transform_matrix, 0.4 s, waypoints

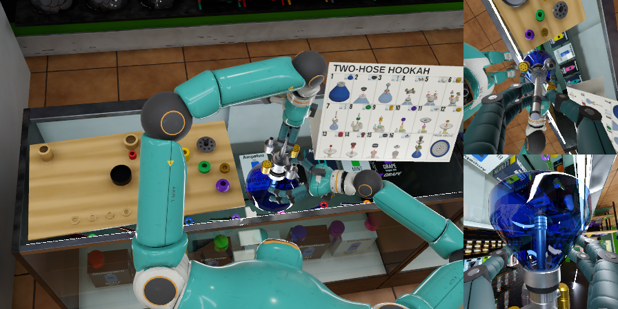R 408 32 87, 8 91 -42, -100 8 -2, 90, tips 0 -52 147, 12 62 148, -12 48 147. L 414 42 273, 1 0 -100, 100 -10 1, 19, tips 0 19 146, 12 -18 146, -12 -18 147. Base. Camera -257 95 1190, 54 6 -84, 22 -97 7
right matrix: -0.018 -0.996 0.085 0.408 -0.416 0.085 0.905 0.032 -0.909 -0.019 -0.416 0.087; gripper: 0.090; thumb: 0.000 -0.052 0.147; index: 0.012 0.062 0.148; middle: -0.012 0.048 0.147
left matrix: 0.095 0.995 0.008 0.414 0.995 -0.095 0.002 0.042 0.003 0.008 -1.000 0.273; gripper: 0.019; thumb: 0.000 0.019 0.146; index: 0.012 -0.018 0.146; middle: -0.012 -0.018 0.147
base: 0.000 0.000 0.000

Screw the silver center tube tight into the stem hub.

right matrix: -0.022 -0.997 0.078 0.407 -0.427 0.080 0.900 0.033 -0.904 -0.014 -0.428 0.078; gripper: 0.075; thumb: 0.000 -0.035 0.146; index: 0.012 0.047 0.150; middle: -0.012 0.035 0.147
left matrix: -0.705 0.709 0.004 0.413 0.709 0.705 0.000 0.047 -0.003 0.002 -1.000 0.273; gripper: 0.020; middle: -0.012 -0.018 0.146
